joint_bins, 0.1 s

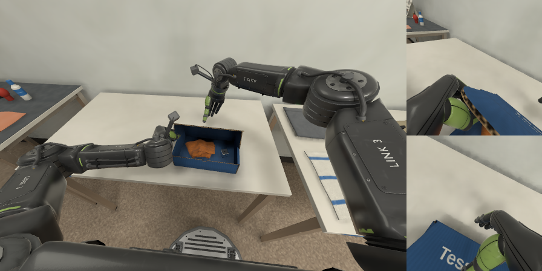R joints 102 6 -109 58 -74 65 -122, 578 39 951, -41 25 -88, 91 -2 -42, 96, tips 15 -12 123, 21 106 124, 4 106 125, -12 107 122, -28 105 102. L joints 61 45 -79 134 12 -103 151, 475 158 930, 61 -36 -70, -50 -87 0, 0, tips 15 -35 124, 21 -51 125, 4 -48 125, -12 -47 122, -28 -90 109. Torso joints 387. Base. Head 5 48. Camera 102 9 1353, 66 6 -75, 9 -100 0

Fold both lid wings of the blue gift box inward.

128 129 128 130 127 127 129 255 128 128 128 128 128 128 128 128 128 128 128 128 128 128 128 128 128 128 128 128 128 128 1 128 128 128 128 128 128 128 128 128 128 128 128 128 128 128 128 128 128 128 128 128
